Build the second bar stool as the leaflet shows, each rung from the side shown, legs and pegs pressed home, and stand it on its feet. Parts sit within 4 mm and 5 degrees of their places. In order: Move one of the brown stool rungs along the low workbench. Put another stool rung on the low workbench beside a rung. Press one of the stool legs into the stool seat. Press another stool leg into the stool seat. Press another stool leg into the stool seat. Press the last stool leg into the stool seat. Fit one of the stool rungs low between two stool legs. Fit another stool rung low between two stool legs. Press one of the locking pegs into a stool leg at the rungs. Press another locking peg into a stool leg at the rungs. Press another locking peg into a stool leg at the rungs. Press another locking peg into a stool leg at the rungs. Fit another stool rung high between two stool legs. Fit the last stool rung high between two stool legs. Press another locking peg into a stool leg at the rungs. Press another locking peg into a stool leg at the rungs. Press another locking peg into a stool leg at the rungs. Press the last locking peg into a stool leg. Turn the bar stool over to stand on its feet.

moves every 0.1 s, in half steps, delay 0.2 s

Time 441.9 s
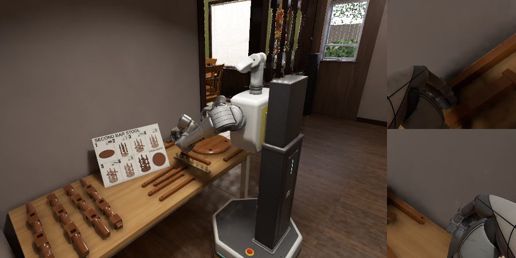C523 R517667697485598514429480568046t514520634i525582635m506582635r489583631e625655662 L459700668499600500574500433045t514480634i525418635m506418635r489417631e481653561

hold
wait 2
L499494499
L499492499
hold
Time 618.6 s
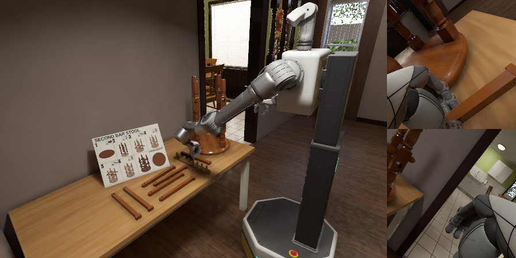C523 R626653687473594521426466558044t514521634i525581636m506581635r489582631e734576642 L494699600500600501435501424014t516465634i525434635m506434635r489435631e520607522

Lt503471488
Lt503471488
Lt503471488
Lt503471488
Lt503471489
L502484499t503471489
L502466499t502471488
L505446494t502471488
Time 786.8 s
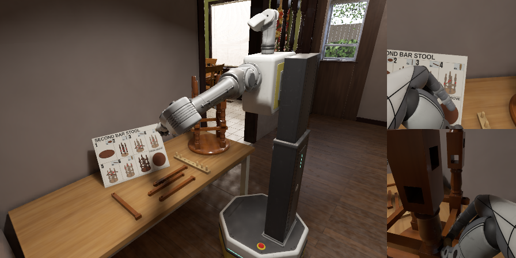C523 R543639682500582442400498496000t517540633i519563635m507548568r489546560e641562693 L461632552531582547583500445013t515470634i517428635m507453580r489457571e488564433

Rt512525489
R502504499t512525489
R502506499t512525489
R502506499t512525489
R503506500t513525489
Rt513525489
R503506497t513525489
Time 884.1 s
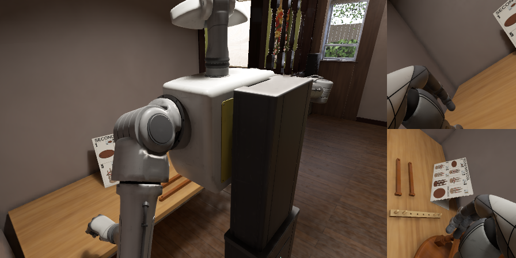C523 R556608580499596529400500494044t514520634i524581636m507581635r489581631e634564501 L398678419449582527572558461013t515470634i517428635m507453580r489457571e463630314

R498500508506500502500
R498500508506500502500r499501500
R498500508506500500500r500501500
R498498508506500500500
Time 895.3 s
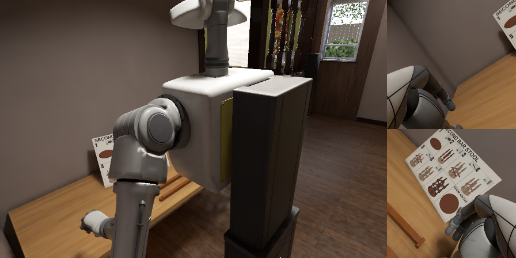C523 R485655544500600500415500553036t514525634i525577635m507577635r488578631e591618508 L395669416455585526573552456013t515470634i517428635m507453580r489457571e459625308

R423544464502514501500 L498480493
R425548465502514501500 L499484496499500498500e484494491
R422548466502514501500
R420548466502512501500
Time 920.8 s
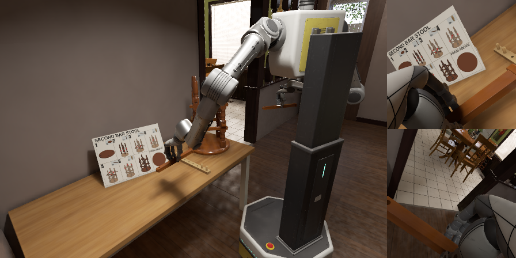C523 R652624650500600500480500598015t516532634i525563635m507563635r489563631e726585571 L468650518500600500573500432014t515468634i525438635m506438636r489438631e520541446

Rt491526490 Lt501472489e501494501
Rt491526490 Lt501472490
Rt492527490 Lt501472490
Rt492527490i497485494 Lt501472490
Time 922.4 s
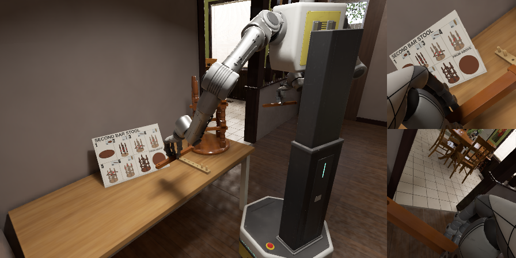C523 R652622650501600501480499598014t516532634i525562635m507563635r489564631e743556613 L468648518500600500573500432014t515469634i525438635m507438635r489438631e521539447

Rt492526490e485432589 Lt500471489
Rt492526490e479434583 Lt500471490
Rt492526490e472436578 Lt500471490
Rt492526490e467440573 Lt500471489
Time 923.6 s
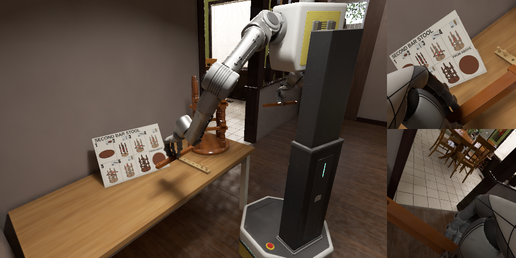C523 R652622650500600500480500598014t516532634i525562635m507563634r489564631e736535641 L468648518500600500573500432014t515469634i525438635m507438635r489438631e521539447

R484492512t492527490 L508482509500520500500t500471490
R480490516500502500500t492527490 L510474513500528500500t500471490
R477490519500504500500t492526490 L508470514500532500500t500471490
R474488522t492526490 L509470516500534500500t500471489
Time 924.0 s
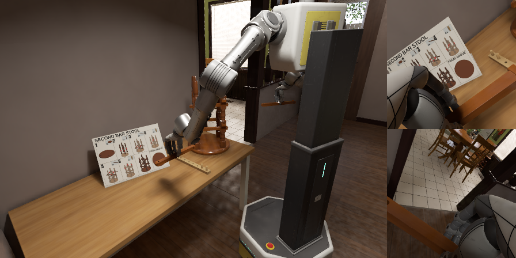C523 R649621653500600500481500598014t516532634i525562635m508563634r489563631e733536642 L470645520499600500563500423014t515469634i525438635m507438635r489438631e518535447

R472488523501504501500t492526490 L512470516500536500500t500471489
R474490525500504500500t492526490e472502520 L514468517501536499500t500471489
R472492523500504500500t492526490e470500520 L512466519501536499500t500471490i498515494
R472490523500504500500t492526490e471502519 L512468519501536499500t500471490
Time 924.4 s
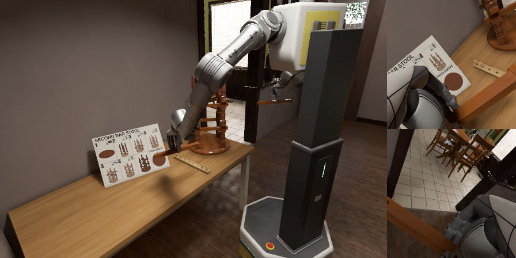C523 R642619659500600500484500599014t516532633i525562635m508563634r489563631e728537646 L472638524499600500539500408014t515469634i525438635m507438635r489438631e514530447

R474488525501504501500t492526490r500496498e474502516 L512468519500536500500t500471490
R474490522500504500500t492526490 L514468517500536500500t500471489i497514494
R474488522500504500500t492526490 L512466516500536500500t500471489
R474490522500504500500t492526491 L511468517501534499500t500471489
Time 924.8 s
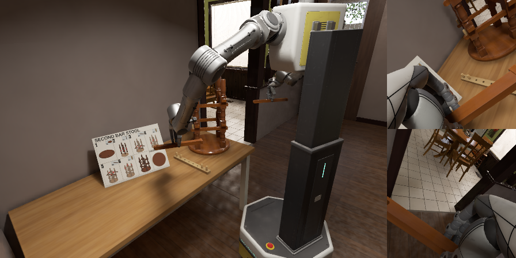C523 R636618664500600499487501599014t516532633i525562635m508563634r489563631e723537649 L475632528499600500514500401014t515469634i525438635m507438635r489438631e509524449

R472490520501504501500t492526491r500497499 L512468519500534497500t500471489
R471488519501504501500t492526491 L515470519499536499500t500471489
R474488519500504500500t492527490 L516472520500536500500t500471490
R474490519500504500500t492527490 L519472523500536500500t500471490
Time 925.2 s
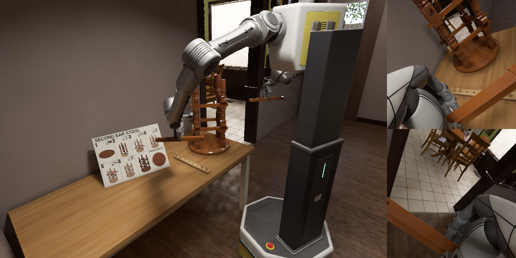C523 R630616668500600500490500600015t516532634i525562635m508563634r489563631e717538652 L477626532499600500488500401014t515469634i525438635m507438635r489438631e504519453

R473492518t492527490e467500515 L521472522500536500500t500471489
R468492516500504500500t492527491e464500514 L519472520500536500500t500471489
R467492515t492527491e464502512 L519474520500534497500t500471489
R467492512t492527490e466506510 L521474522500534497500t500471489
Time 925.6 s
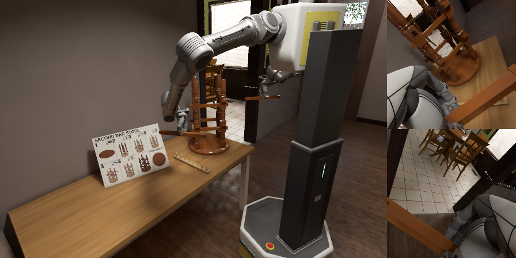C523 R623614672500600499493501600014t516532634i525562635m508563634r489563631e711538654 L480621536499600500463500407014t515469634i525438635m507438635r489438631e499515457

R467494509501502501500t492527490e466506510 L523474525500536500500t500471489
R464496509t492527490 L525474526500536500500t500471489
R466496510t492527490 L525474529500536500500t500471489
R466496507500500500500t492527490 L525476529500536500500t500471489
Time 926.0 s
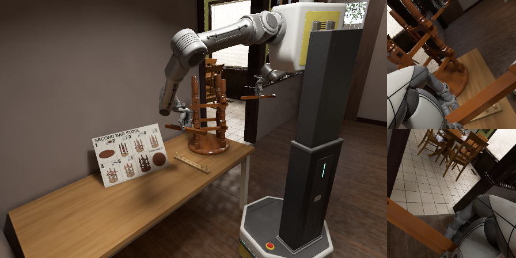C523 R617614674500600500494500600014t516532634i525562635m508563634r489563631e704540656 L484617541499600500443500418014t515469634i525438635m507438635r489438631e494512463

R464492506t492527490 L527476529499536499500t500471489
R463492505t492527490 L529476531499536499500t500471489
R465494503t492527490 L530478532501536499500t500471489
R466494502t492527490 L530478529501534499500t500471489
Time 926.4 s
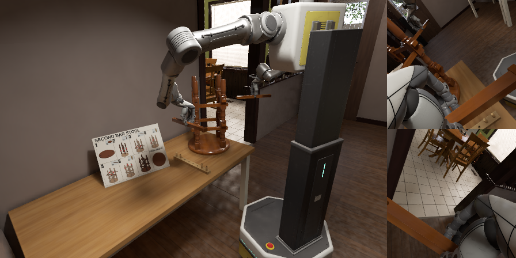C523 R609613676500600500494500600014t516532634i525562635m508563634r489563631e697541658 L489612547499600500424500435014t515469634i525438635m507438635r489438631e490511470

R466496502t492527490 L528476526500534500500t500471489
R465498503t492527490e457500507 L526476528500536500500t500471489
R463498502t492527490 L527480529499536499500t500471489
R465498503500502500500t492527490 L529482533499536499500t500471489
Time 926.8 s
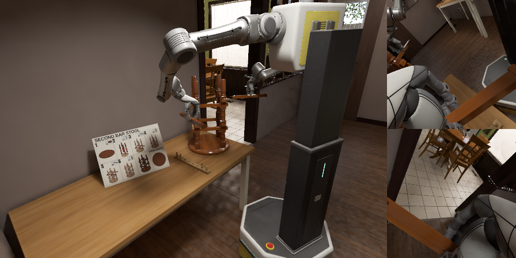C523 R601613677500600500494500600014t516532634i525562635m508563634r489563631e689542659 L495608553499600501410500457014t515469634i525438635m507438635r489438631e486512477

R463498502t492527490 L527480543500536500500t500471489
R463500502t492527490 L527478555500534500500t500471489
R466500499t492527490 L526482572499532501500t500471489
R468498498t492527490 L524486587500530503500t500471489
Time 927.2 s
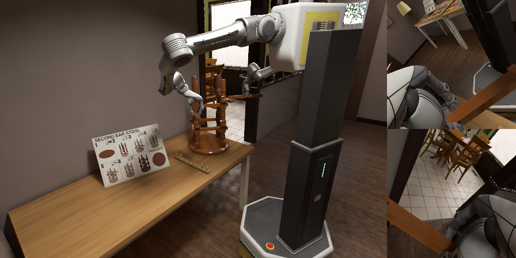C523 R591613677501600499495501600014t516532634i525562635m508563634r489563631e681543659 L500604564500600501401500484014t515468634i525438635m507438635r489438631e483517486

R472496496t492527490 L514492585499520501500t500471489
R476496495t492527490 L505494572500508500500t500471489
R483496494t492527490 L501496551t500471489
R489494494t492527490e483494502 L500496533t500471489
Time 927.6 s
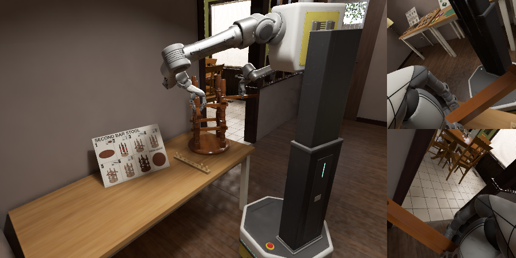C523 R585613677501600499495501600014t516532634i525562635m508563634r489563631e675545658 L502603580499600500400499496014t515468634i525438635m507438635r489438631e481526502

Rt492527490 L502496514t500471489
Rt492527490 L504496504t500471489
Rt492527490 Lt500471489
Rt492527490 Lt500471489
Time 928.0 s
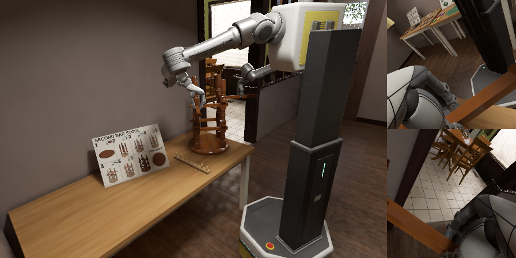C523 R584612676500600500495500600014t516532634i525562635m508563634r489563631e673544659 L502603583499600500400499496014t515468634i525438635m507438635r489438631e481527506

Rt492527490 Lt500471489
Rt492527490 L501498499t500471489
Rt492527490 Lt500471489
R504498499t492527490 Lt500471489
Rt492527490 Lt500471489
Rt492527490 Lt500471489
Rt492527490 Lt500471489
R503496500t492527490 Lt500471489
R500496500t492527490r500496499 Lt500471489
R497494503500502497500t492527490 Lt500471489
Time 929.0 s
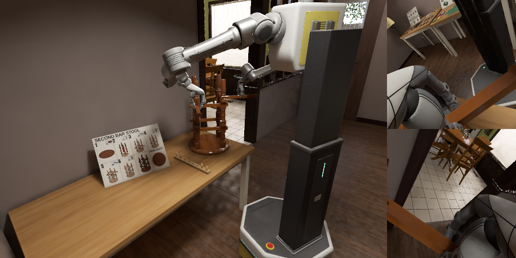C523 R584612677500600499495501600014t516532634i525562635m508563634r489563631e673544659 L502603583499600501400499496014t515468634i525438635m507438635r489438631e481527506

R493494501t492527490 Lt500471489m498510495
R492494500t492527490 Lt500471489
R493498498t492527490 Lt500471489
R494498500t493527490 Lt500471489m500509496
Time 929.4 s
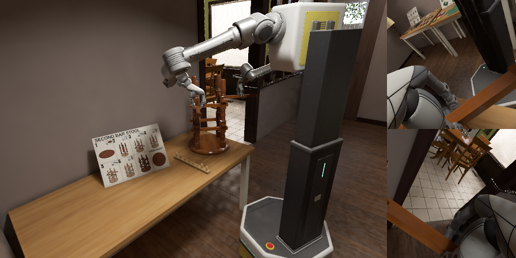C523 R583612677502600499496501600014t516532634i525562635m508563634r489563631e671544659 L502603583499600501400499496014t515468634i525438635m506438635r489439631e481527506

R494498500t493527490 Lt500471489
R492498500t493527490 Lt500471489
R490498498t493527490 Lt500471490
R490498498t493527490 Lt500471490
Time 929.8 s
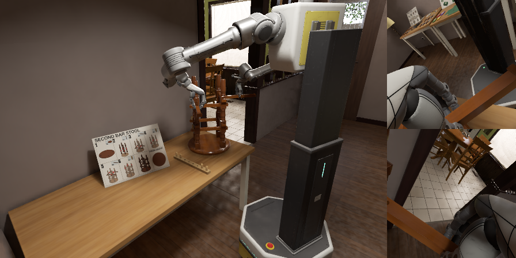C523 R581612677502600499496501600014t516532634i525562635m508563634r489563631e669544658 L502603583499600501400499496014t515468634i525438635m506438635r489439631e481527506

R490498498500500500500t493527490r500495498 Lt500471490
R490498498t493527490 Lt500471489
R490498498t493527490 Lt500471489
R492496497t493527490 Lt499471489
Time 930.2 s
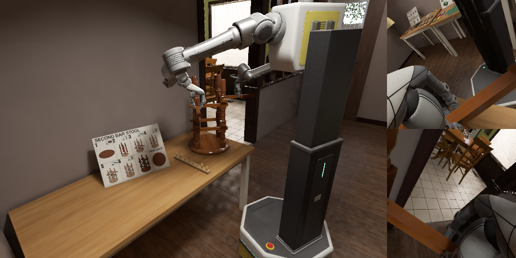C523 R578612677502600499496501600014t516532634i525562635m508563634r489563631e666544658 L502603583499600501400499496014t515469634i525438635m506438635r489439631e481527506

R492496497t493527490 Lt499471489
R492498497t493527490 Lt499471489
R490498498t493527490 Lt499471489
R492498500t493527490 Lt499471489
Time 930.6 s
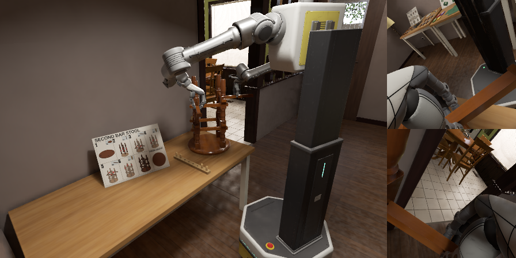C523 R576612677502600499496501600014t516532634i525562635m508563634r489563631e664544657 L502603583499600501400499496014t515468634i525438635m506438635r489439631e481527506

R493496498t493527490 Lt499471489
R492498497t493527490 Lt499471489
R492498497t493527490 Lt499471489
R490498498t493527490 Lt499471489
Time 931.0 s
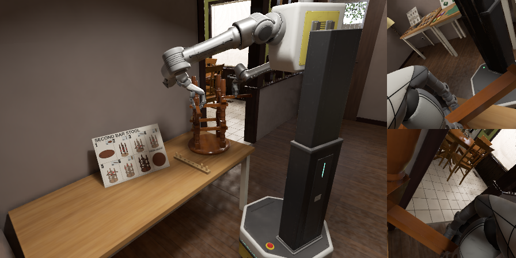C523 R573612677502600499496501600014t516532634i525562635m508563634r489563631e662545657 L502603583499600501400499496014t515468634i525438635m506438635r489439631e481527506

R492496500t493527490 Lt499471489
R490498498t493527490e482494501 Lt499471489
R490498498t493527490 Lt499471489
R490498498t493527490 Lt499471489
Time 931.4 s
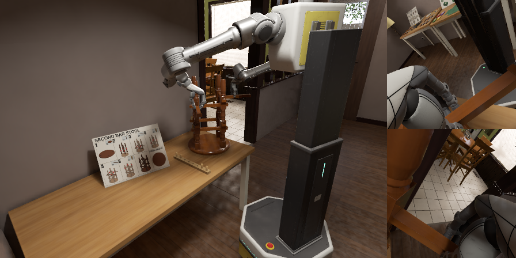C523 R571612677502600499496501600014t516532634i525562635m508563634r489563631e659544657 L502603583499600501400499496014t515468634i525438635m506438635r489439631e481527506

R490496498t493527490 Lt499471489
R490496498t493527490 Lt499471489
R490496498t493527490 Lt499471489
R490498498t493527490 Lt499471489
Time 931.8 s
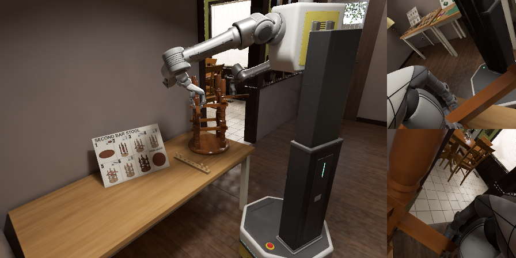C523 R568612676502600499496501600014t516532634i525562635m508563634r489563631e657544656 L502603583499600501400499496014t515468634i525438635m506438635r489439631e481527506

R490498498t493527490 Lt498471489
R490498498t493527490 Lt498471489
R490496498t493527490 Lt498471489
R493496498t493527490 Lt498471489
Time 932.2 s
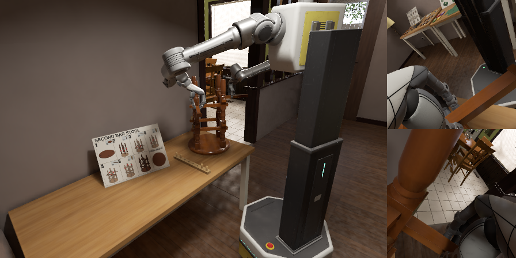C523 R565612676502600499496501600014t516532634i525562635m508563634r489563631e654544656 L502603583499600501400499496014t515468634i525438635m506438635r489439631e481527506

R493496498t493527490 Lt498471489
R490496498t493527491m499495498 Lt498471489
R490496498t493527491 Lt498471489
R490496498t493527490 Lt498471489
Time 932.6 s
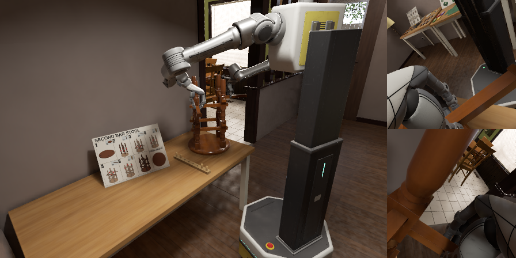C523 R563612676502600499496501600015t515532634i525562635m507563634r489563631e652544655 L502603583499600501400499496014t515468634i525438635m506438635r489439631e481527506

R490496498t493527490 Lt498471489
R489496500t493527490 Lt498471489
R490496498t493527490 Lt498471489
R490496498t493527490 Lt498471489
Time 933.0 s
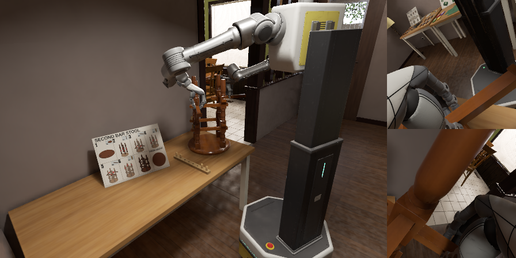C523 R561612676502600499496501600015t515532634i525562635m507563634r489563631e649544654 L502603583499600501400499496014t515468634i525438635m506438635r489439631e481527506

R490496498t493527490 Lt498471489
R492496500t493527490 Lt498471489
R492496500t493527490 Lt498471489
R493496498t493527490 Lt498471489
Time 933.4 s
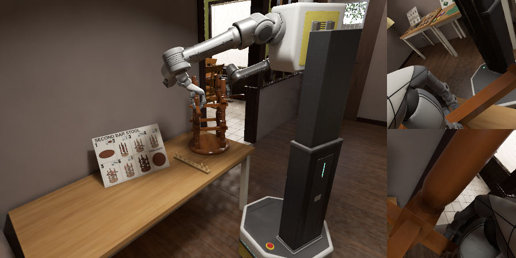C523 R559612676502600499496501600015t515532634i525562635m507563634r489563631e647544653 L502603583499600501400499496014t515468634i525438635m506438635r489439631e481527506

Rt493527490 Lt498471489
Rt493527490 Lt497471489r501505498
Rt493527490 Lt497471489
Rt493527490 Lt497471489
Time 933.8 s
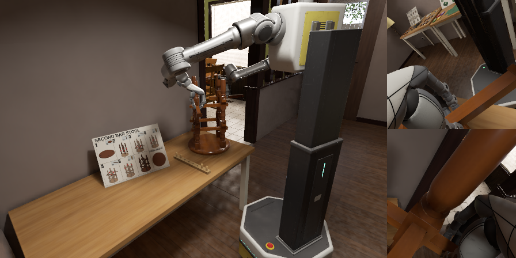C523 R557612676502600499496501600015t515532634i525562635m507563634r489563631e646544653 L502603583499600501400499496014t515469634i525438635m506438635r490439631e481527506

Rt493527490 Lt497471489r500504498
Rt493527490 Lt497471489
Rt493527490 Lt497471489
Rt496526491 Lt497471489r500503499
R501498499t496513496i499493497m500498499r500498499 Lt497471489
Rt500499500i500501500m500501500r500501500 Lt497471489
Lt497471489
Ri500501500m500501500r500501500 Lt497471489r500504498
Rt500500499m500501500r500501500 Lt497471489
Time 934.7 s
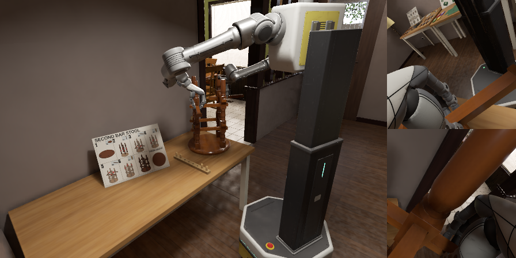C523 R557612676502600499496501600018t515529634i525563635m507564634r489564631e646544653 L502603583499600501400499496014t515468634i525438635m506438635r490438631e481527506

Rt500499500i500501500m500502500r500502500 Lt497471489
Rt499496500i500506500m500506500r500506500 Lt497471489r500503499
R504498499t499493500i500512500m500510500r500510500 Lt497471489
Rt499491500i500514500m500512501r500510500 Lt497471489
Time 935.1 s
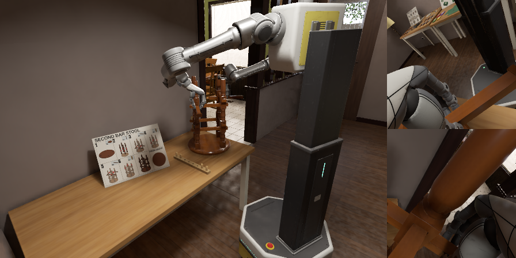C523 R557612676502600499496501600022t515528634i526565635m507567634r488567631e646544653 L502603583499600501400499496014t515468634i525438635m506438635r490438631e481527506

Ri499511500m500510501r500511500 Lt497471489
Rt500497500 Lt497471489
Rm499503500 Lt497471489
Rt500501500i500501500 Lt497471489
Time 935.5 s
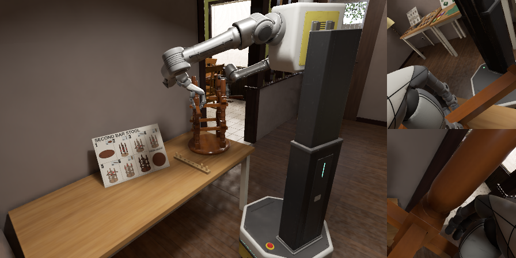C523 R557612676502600499496501600044t514520634i525580635m507580635r488581631e646544653 L502603583499600501400499496014t515468634i525438635m506438635r490438631e481527506

Lt497471489
Lt497471489
Lt497471489
R513498499 Lt497471489
R530500499 Lt497471489
R552504500500500503500 Lt497471489
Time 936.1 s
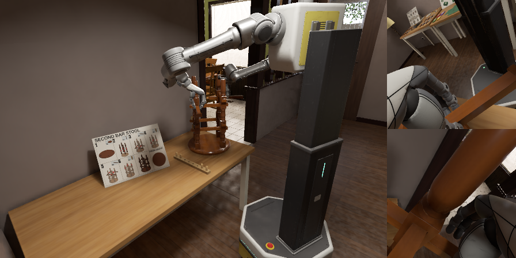C523 R558612676502600499496501600044t514521634i525580635m506580635r488581631e647544653 L502603583499600501400499496014t515468634i525438635m506438635r490438631e481527506

R574506502 Lt497471489
R590504503500498506500e586504518 Lt497471489
R600502502500498506500e600498519 Lt497471489
R607502503500498506500e606496513 Lt497471489
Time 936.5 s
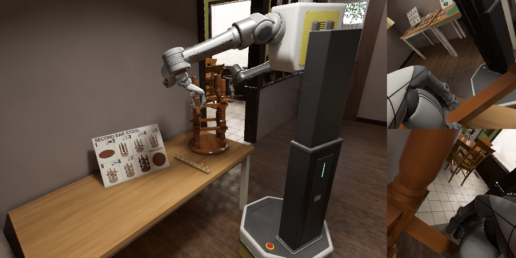C523 R571613676500600500495500600044t514521634i525580635m506580635r488581631e661546656 L502603583499600501400499496014t515468634i525438635m506438635r490438631e481527506

R610506506500500506500e609496508 Lt497471489
R592508499498500504500 Lt497471489
R563506482 Lt497471489
R532502470499500501500 Lt497471489
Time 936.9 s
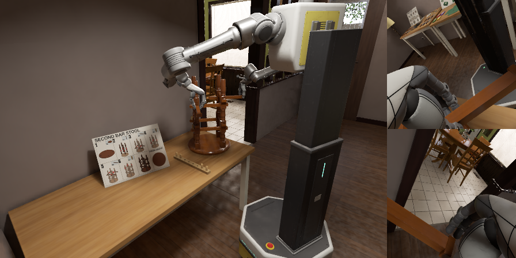C523 R592614677495600500495500600044t514521634i525580635m506581635r488581631e683545658 L502603583499600501400499496014t515468634i525438635m506438635r490438631e481528506

R512502464 Lt497471489
R504502472500500500500 Lt497471489
Lt497471489
R503500497 Lt497471489
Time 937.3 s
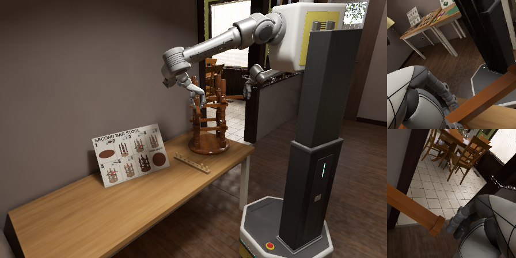C523 R596614671495600500495500600044t514521634i525580635m506581635r488581631e687548656 L502603583499600501400499496014t515468634i525438635m506438635r490438631e481528506

Lt497471489
Lt497471489
R501500499 Lt497471489
R499502501 Lt496471489
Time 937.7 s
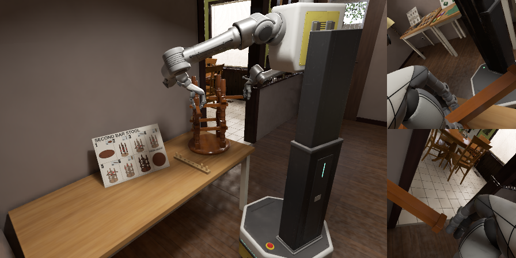C523 R596615670495600500495500600044t514521634i525580635m506581635r488581631e687548656 L502603584499600501400499496014t515468634i525438635m506438635r490438631e481528506

R496502501 Lt496471489
R494500500500500503500 Lt496471489
R493498498500500506500 Lt496471489
R493498498500500506500 Lt496471489
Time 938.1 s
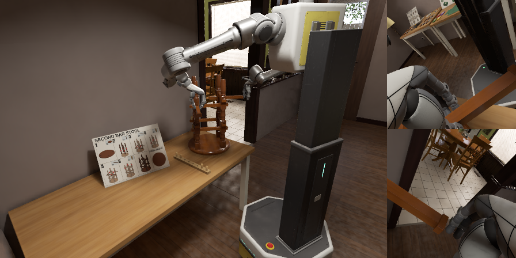C523 R594615671494600500495500600044t514521634i525580635m506581635r488581631e686548656 L502603583499600501400499496014t515468634i525438635m506438635r490438631e481528506

R493496496500500508500e499498501 Lt496471489
R493496496500500508500 Lt496471489
R493496496500500508500 Lt496471489r499503499
R493498496500500508500 Lt496471489
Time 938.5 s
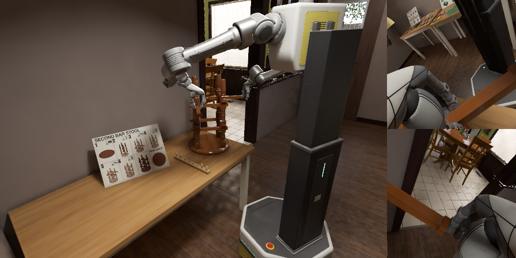C523 R592615670489599499495500600044t514521634i525580635m506581635r488581631e686548656 L502603583499600501400499496014t515468634i525438635m506438635r490438631e481528506

R493498496500500508500i500500501 Lt496471489
R493498498500500508500 Lt496471489r500504499
R490496498500500511500 Lt496471489
R490496498500500511500 Lt496471489
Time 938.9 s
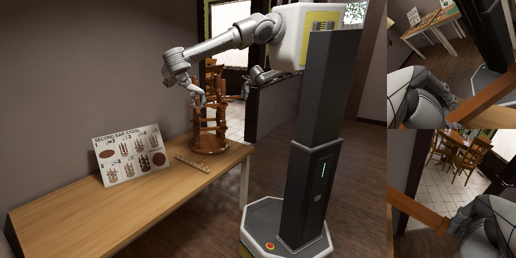C523 R590615670484599499495500600044t514521634i525581636m506581635r488581631e687549655 L502603583499600501400499496014t515468634i525438635m506438635r489438631e481528506

R492498497500500508500 Lt496471489
R492498497500500508500 Lt496471489r500504498
R492498497500500508500i500500499 Lt496471489
R492498497500500508500 Lt496471489
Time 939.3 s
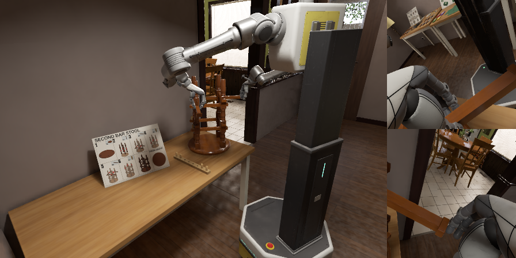C523 R587614669477597499495500600044t514521634i525581636m506581635r488581631e688551654 L502603583499600501400499496014t515468634i525438635m506438635r489439631e481528506

R492498497500500508500 Lt496471489
R493498496500500508500 Lt496471489
R493498496500500508500 Lt496471489
R492498497500500511500 Lt496471489
